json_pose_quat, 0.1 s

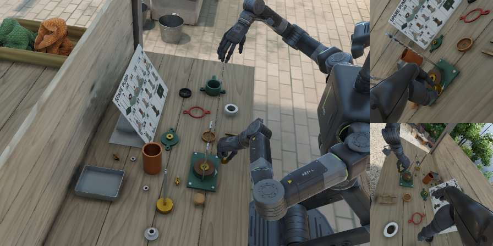R 446 -307 1102, 5 7 -100, 53 84 9, 96, tips 15 -12 123, 21 106 124, 4 106 125, -13 107 122, -28 104 102. L 420 74 862, 2 11 -99, -97 26 1, 3, tips 16 -33 124, 17 -56 126, 6 -45 63, -10 -42 56, -22 -41 51. Base. Camera 499 1033 2000, 7 -70 -71, -99 -16 6
{"right": {"position": [0.446, -0.307, 1.102], "rotation": [0.013, 0.277, 0.960, 0.042], "gripper": 0.096, "thumb": [0.015, -0.012, 0.123], "index": [0.021, 0.106, 0.124], "middle": [0.004, 0.106, 0.125], "ring": [-0.013, 0.107, 0.122], "little": [-0.028, 0.104, 0.102]}, "left": {"position": [0.420, 0.074, 0.862], "rotation": [0.041, -0.608, 0.792, 0.036], "gripper": 0.003, "thumb": [0.016, -0.033, 0.124], "index": [0.017, -0.056, 0.126], "middle": [0.006, -0.045, 0.063], "ring": [-0.010, -0.042, 0.056], "little": [-0.022, -0.041, 0.051]}, "base": [0.000, 0.000, 0.000]}

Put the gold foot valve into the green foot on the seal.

{"right": {"position": [0.446, -0.306, 1.103]}, "left": {"position": [0.461, 0.083, 0.848], "rotation": [0.041, -0.606, 0.793, 0.033], "gripper": 0.000, "thumb": [0.019, -0.048, 0.119], "index": [0.019, -0.040, 0.120], "ring": [-0.011, -0.042, 0.057], "little": [-0.021, -0.041, 0.052]}}
